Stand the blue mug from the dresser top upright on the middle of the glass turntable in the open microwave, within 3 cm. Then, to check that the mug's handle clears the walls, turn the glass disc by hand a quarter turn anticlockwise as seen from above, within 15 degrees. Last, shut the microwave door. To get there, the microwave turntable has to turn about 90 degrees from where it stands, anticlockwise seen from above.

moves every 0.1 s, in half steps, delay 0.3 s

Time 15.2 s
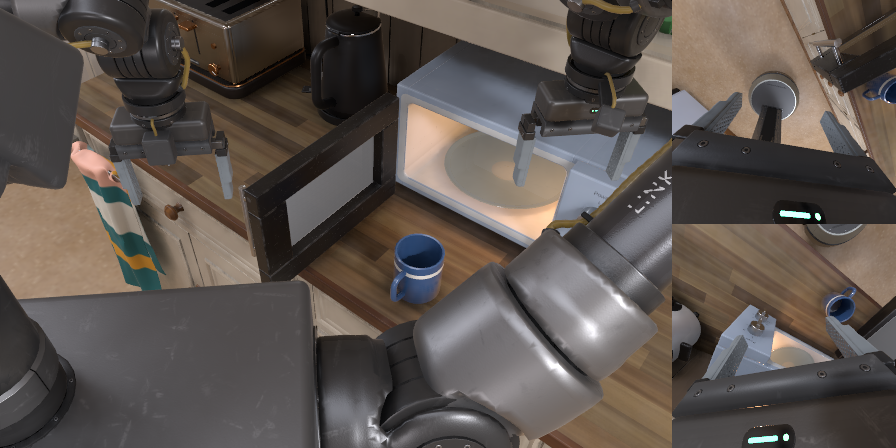C545 R569625393500600500400500494110e581542332 L445631395500600500600500506110e387551374

hold
Re491490498
Re479476497
Re468466495
Re464462496
R496500499501500504460e470470495
R487506499504498509460e493488487
R477516497509498520460e530518472
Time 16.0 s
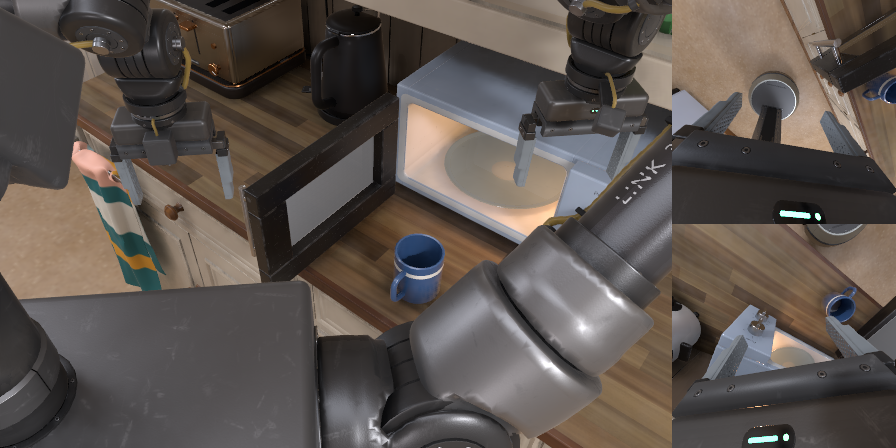C545 R569625393500600500400500494110e577538331 L445631395500600500600500506110e387551374

R460528497516498539464e575556453
R448538496524502556500e609598433
R437546495531506569500
R433544495532512573500e624684409
R436538499528516567500e588666419
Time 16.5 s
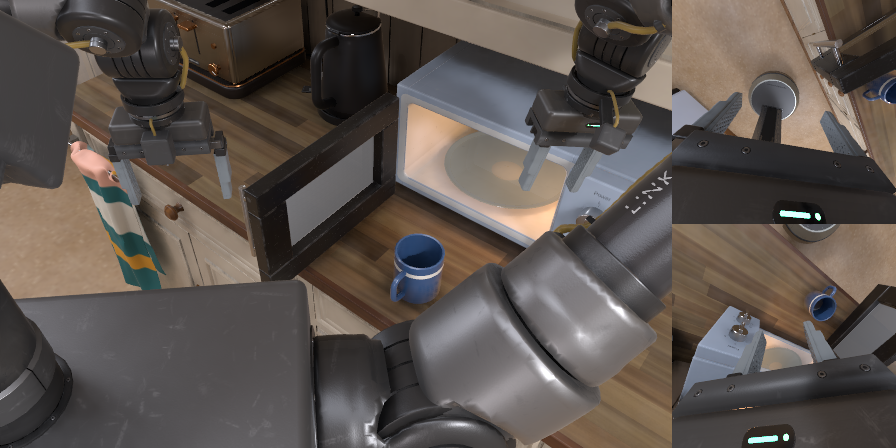C545 R561630392476596510403476492046e586544323 L444631395500600500600500506110e387551374

R443528503524516558500e546608435
R447524502521518553500e519554450
R447524500520524557500e511534460
R450526498519530563500e511540471
R454528499521538569500e513560493
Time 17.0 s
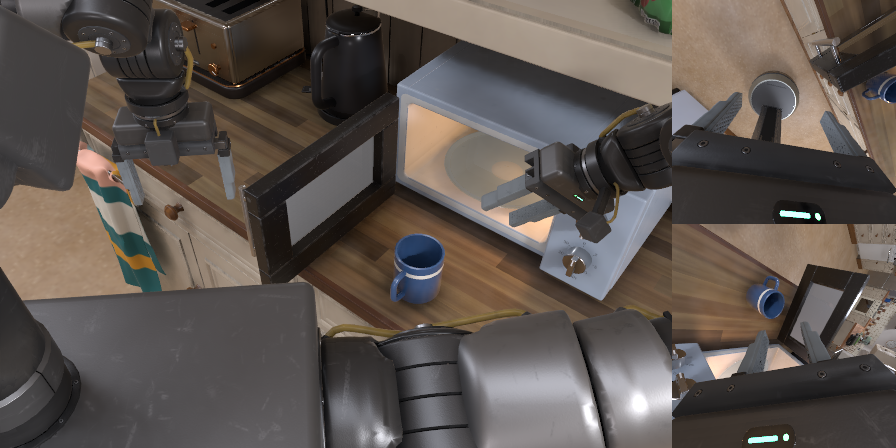C545 R547639392433565536429430492045e605577304 L445631395500600500600500506110e387551374

R456530498518544576500e514584517
R459532500513550579500e512608542
R461532499508552578500
R463536501504554577500
R467538498498554579500
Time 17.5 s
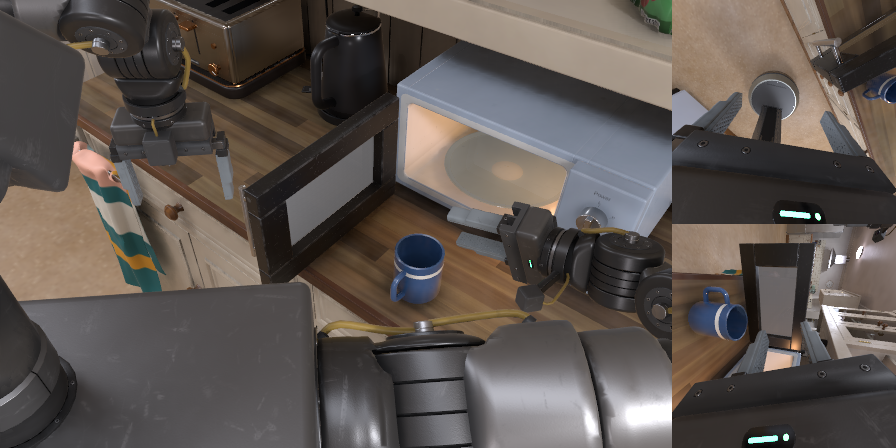C545 R535645392425517563473404494045e608589303 L445631395500600500600500506110e387551374

R470540495492554580500
R474542494490552578500e414726502
R473546492486552579500e384728462
R473548492482550578500e354716424
R473548490480546579500e329688405
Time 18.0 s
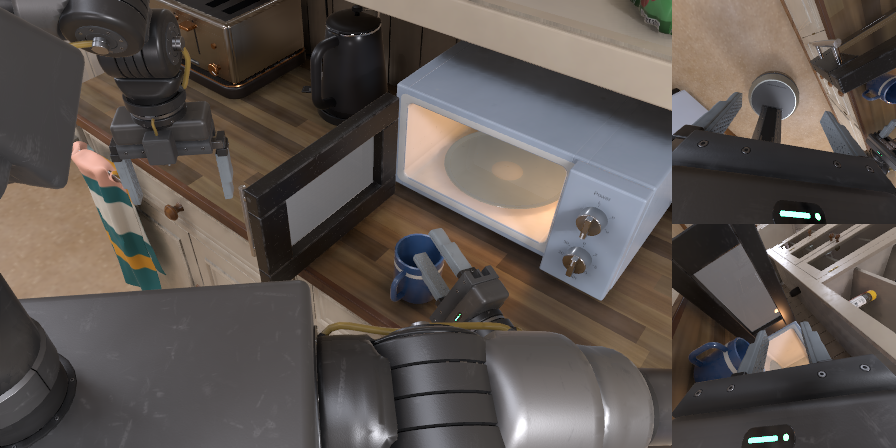C545 R525655392469476592543410491045e598643316 L445631395500600500600500506110e387551374

R474550488478544579500e303662397 L498500499
R474552488474542582500e280628396
R472554488474538582500e265592402
R471550489477532575500e273556419
R472544488478526565500e295526436
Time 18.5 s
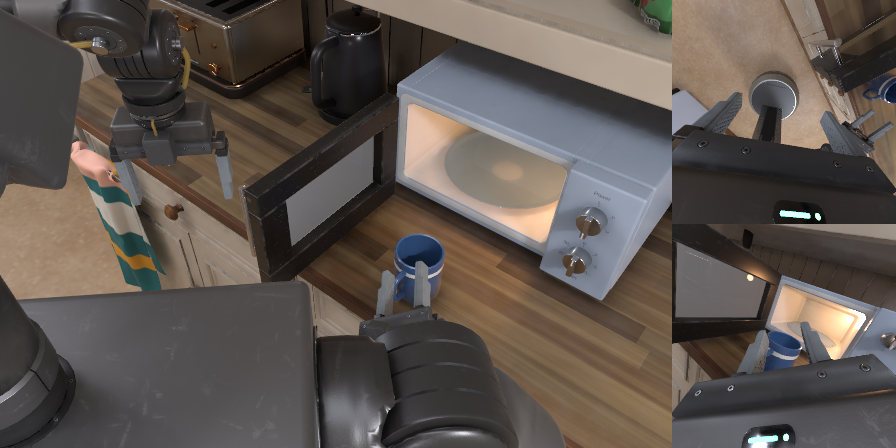C545 R519665390517487598584450479045e565682300 L445631395500600500600500506110e387551374

R479532491483518549500e341504456
R486520495489510531500e390494471
R493512498494506518500e438494482
Re473496492
hold
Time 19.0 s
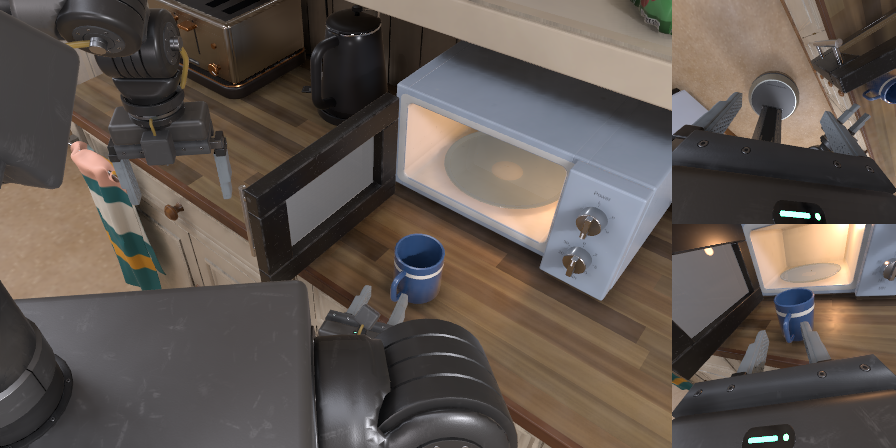C545 R512676388537521590593496463045e513695282 L444631395500600500600500506110e387551374

hold
hold
R503502505501506498500e486500501
R507506513503514497500e469500507
R509510520507522496500e458502522
R512512526509530494500e465506543
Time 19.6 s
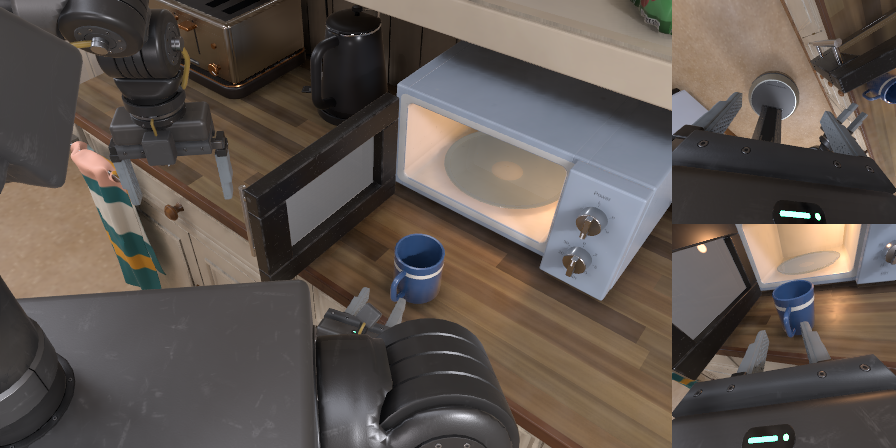C545 R512677388539524589592500460045e504694280 L445631395500600500600500506110e387551374

R513514530509532494500e476508563
R516516531507532494500e487508575
R522516532507526496500e499508574
R524514531505520497500e502504559
R523510525e498502535
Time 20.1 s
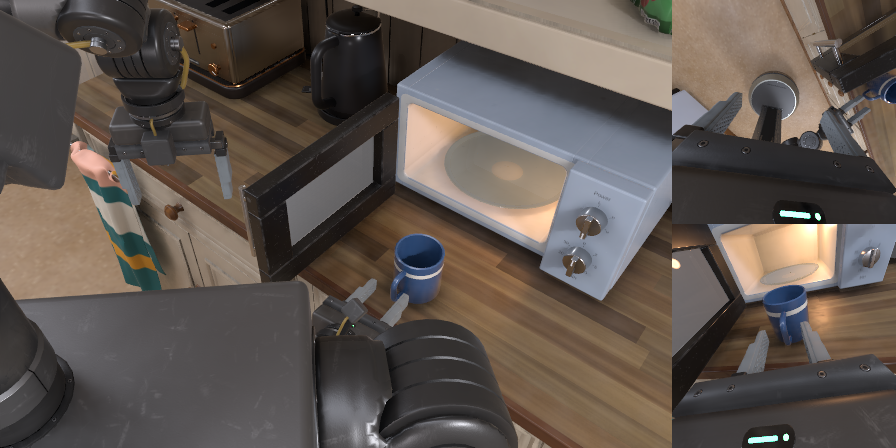C545 R515680395560516578580499439045e497695291 L444631395500600500600500506110e387551374

R514506517500504500500e493498514
R508504508e497498503
Re498498500
hold
R500500500500500500460
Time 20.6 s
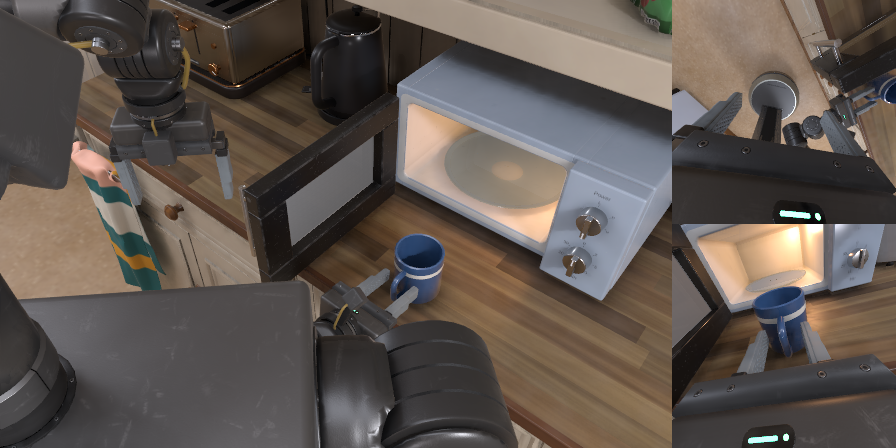C545 R520683400567513573573500432045e497696300 L445631395500600500600500506110e387551374

R500500500500500500460
R500500500500500500460
R500498500500500500460
hold
hold
R500498500
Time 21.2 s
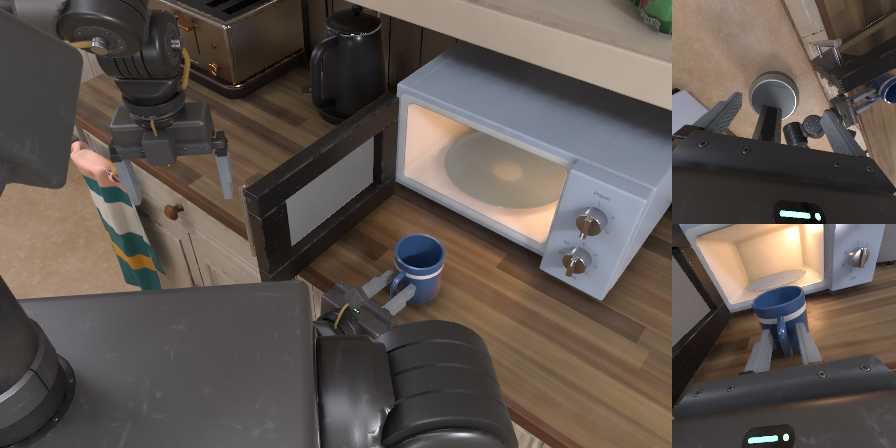C545 R520683400567513573573500432026e497696300 L445631395500600500600500506110e387551374

R500486500
R500468502500498500500e501500514
R501444512500490500500e503500520
R504426524502482500500e506502525
R507430527501480498500e501500522
